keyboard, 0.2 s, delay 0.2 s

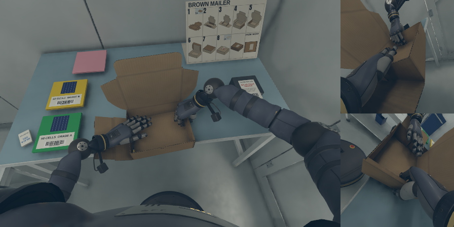R 70 658 357, 8 100 1, -98 8 -16, 6, tips 14 37 124, 21 58 124, 4 60 123, -12 60 121, -27 64 109. L -146 672 282, 38 91 18, -68 41 -61, 29, tips 56 -104 74, 26 -143 97, 4 -153 102, -17 -145 98, -40 -123 85. Base. Head 7 58. Camera 1475, 0 85 53, 100 0 0

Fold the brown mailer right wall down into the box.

R> d6 f1 s1 x6 thumb 1 0 0 middle 0 -1 -1 L> d5 w2
